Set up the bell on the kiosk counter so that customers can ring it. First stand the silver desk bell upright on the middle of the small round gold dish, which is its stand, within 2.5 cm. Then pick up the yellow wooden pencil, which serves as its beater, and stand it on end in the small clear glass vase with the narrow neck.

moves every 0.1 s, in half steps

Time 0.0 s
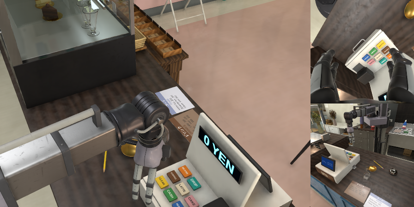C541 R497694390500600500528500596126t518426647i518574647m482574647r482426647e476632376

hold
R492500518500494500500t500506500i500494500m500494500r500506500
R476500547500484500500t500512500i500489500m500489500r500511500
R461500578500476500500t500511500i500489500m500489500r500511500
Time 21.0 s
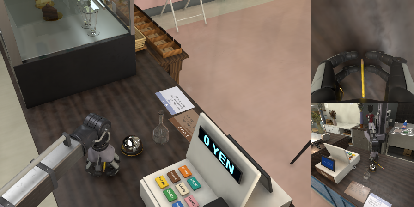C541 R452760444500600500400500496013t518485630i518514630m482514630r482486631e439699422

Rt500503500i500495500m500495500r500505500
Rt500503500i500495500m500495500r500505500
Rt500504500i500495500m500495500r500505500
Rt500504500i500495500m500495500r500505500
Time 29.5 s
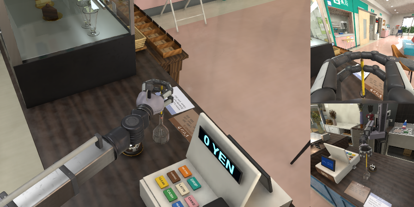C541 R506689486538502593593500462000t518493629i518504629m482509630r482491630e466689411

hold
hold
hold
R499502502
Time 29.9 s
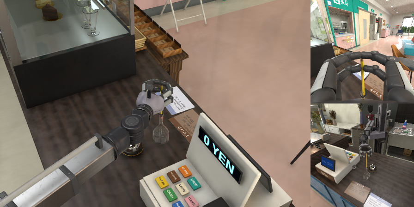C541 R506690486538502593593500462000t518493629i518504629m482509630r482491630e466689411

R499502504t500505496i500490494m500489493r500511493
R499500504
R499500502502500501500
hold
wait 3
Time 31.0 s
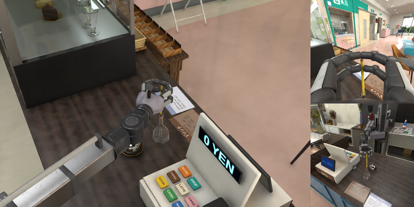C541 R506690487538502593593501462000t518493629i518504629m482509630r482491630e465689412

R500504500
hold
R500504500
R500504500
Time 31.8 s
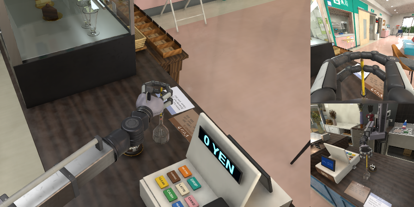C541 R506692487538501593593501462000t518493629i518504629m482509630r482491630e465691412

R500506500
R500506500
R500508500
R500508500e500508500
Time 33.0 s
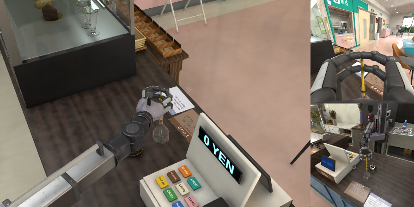C541 R506698487538501593593501462000t518493629i518504629m482509630r482491630e465697412

R500510500e500510500
R500510500e500510500
R500510500e500510500
R500510500e500510500
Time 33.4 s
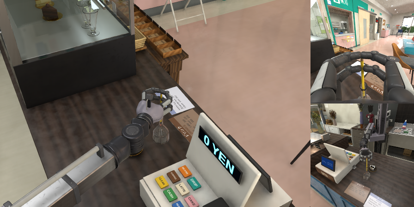C541 R506700487538501593593501462000t518493629i518504629m482509630r482491630e465699412

R500512500e500510500
R500512500e500510500
R500510500e500510500
R500510500e500510500
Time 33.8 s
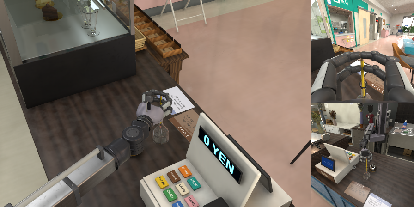C541 R506702487538501593593501462000t518493629i518504629m482509630r482491630e465701412

R500512500e500510500
R500512500e500510500
R500510500e500510500
R500510500e500510500
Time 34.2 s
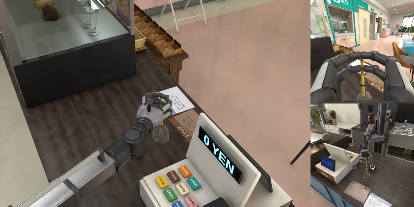C541 R506705487538501593593501462000t518493629i518504629m482509630r482491630e465704412

R500510500e500510500
R500510500e500510500
R500510500e500510500
R500512500e500510500
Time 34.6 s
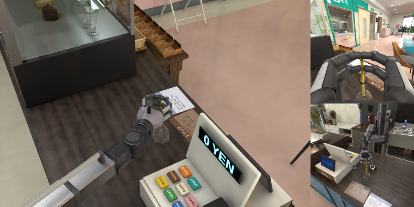C541 R506707487538501593593501462000t518493629i518504629m482509630r482491630e465706412

R500510500e500510500
R500510500e500508500
R500508500e499508502
R500510500e499508502
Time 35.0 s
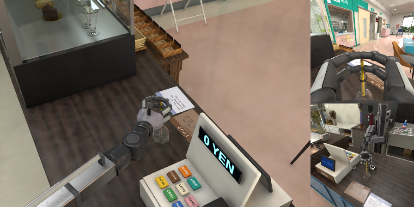C541 R506709487538501593593501462000t518493629i518504629m482509630r482491630e465708411

R499510502e499508502
R499508502e499508502
R500508500e500506500
R500508500e500506500
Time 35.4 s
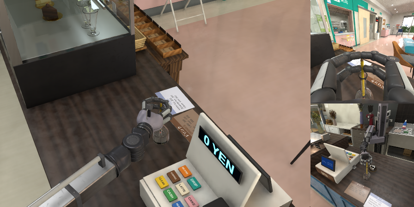C541 R506711487538501593593501462000t518493629i518504629m482509630r482491630e465710412

R500508500e500506500
R500506500e500506500
R500506500e500506500
R500506500e500506500
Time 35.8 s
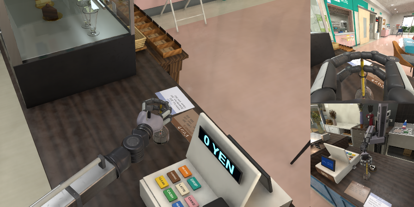C541 R505713487538501593593501462000t518493629i518504629m482509630r482491630e465712412

R500506500e500504500
R500506500
hold
R500504500
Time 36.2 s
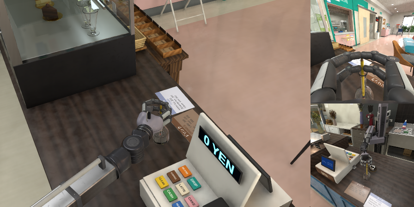C541 R505713487538502593593501462000t518493629i518504629m482509630r482491630e465712412

R500506500
hold
R500502500r500512493
hold
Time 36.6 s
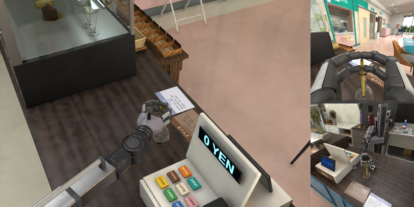C541 R505714487538501593593501462000t518493629i518504629m482509630r482491630e465713412

Rm500488493
R500500500t500507496i500490493
Ri500489493m500488492r500513492
Rm500487492
hold
Ri500488492r500514491
Rt500508495m500486491
hold
Rt500506496i500490493m500488492r500512492
Rt500496501i500503499m500500497r500500497
Rt500483502i500520501m500515500r500485500
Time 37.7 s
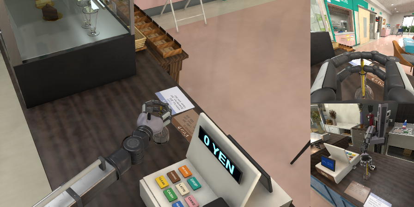C541 R506714487538501593593501462000t518492629i518504629m482509630r482491630e465714412

Rt500479502i500526502m500521501r500479501
Rt500482501i500522502m500520502r500481502
hold
Rm500504500
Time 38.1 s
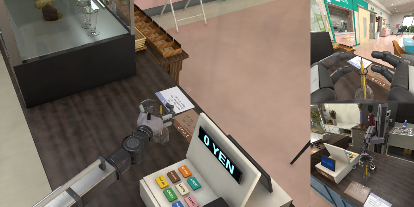C541 R505714487538501593593501462042t518470631i518529631m482529631r482471631e465714412

hold
R497500495
R493500483
R484500461500502500500
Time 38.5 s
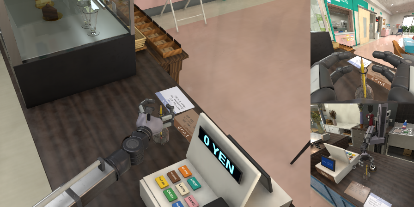C541 R505714485538501593593501462045t518469631i518530631m482530631r482470631e465714410

R474500434500504500500
R465500416500504500500
R461500409500504500500
R465500421500504500500
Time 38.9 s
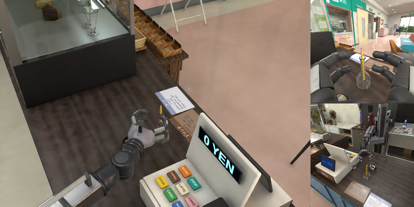C541 R498714469541501591591501459045t518469631i518530631m482530631r482470631e456714395

R473502436500504500500
R484502459
R493500483
hold
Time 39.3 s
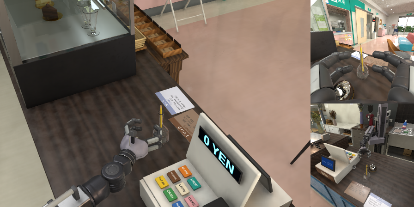C541 R494714459542501591591501458045t518469631i518530631m482530631r482470631e451714386

hold
hold
hold
hold
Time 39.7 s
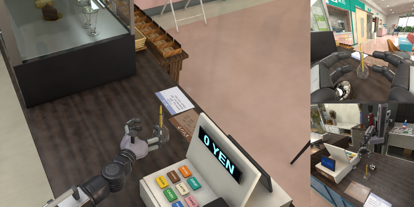C541 R494714459542501591591501458045t518469631i518530631m482530631r482470631e451714386

hold
hold
hold
hold
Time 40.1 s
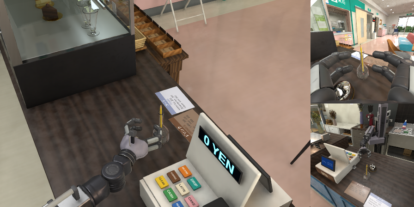C541 R494714459542501591591501458045t518469631i518530631m482530631r482470631e451714386

done
